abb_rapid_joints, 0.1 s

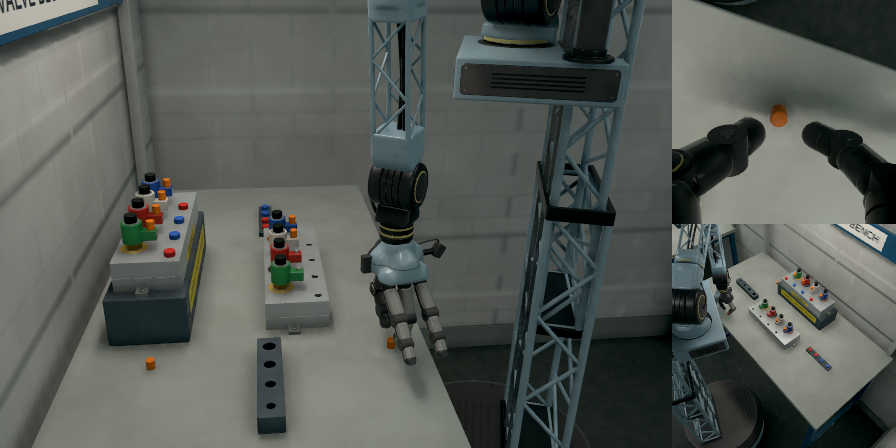R joints -67 65 0 120 -7 -6 -51, 241 438 52, -1 2 -100, -57 82 2, 28, tips 0 -27 175, 30 125 157, 0 25 178, -30 125 157. Torso joints 829. Base. Camera 123 1445 684, 20 -90 -39, -97 -22 1
MoveAbsJ [-66.6,64.9,0.3,120.4,-7.4,-5.9,-50.5], vmax, fine, tool0;
g_MoveTo 28.1;
Set_thumb [0.0,-26.8,175.4];
Set_index [30.3,124.6,157.0];
Set_middle [0.0,24.6,178.1];
Set_ring [-30.3,124.9,156.6];
Set_torso [828.7];
Set_base [0.0,0.0,0.0];

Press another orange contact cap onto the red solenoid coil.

MoveAbsJ [-66.6,65.8,0.2,120.1,-7.4,-6.5,-50.6], vmax, fine, tool0;
g_MoveTo 28.3;
Set_thumb [0.0,-27.0,175.3];
Set_index [30.3,124.0,156.9];
Set_middle [0.0,24.7,178.0];
Set_ring [-30.3,125.3,156.2];
Set_base [0.1,0.1,0.0];
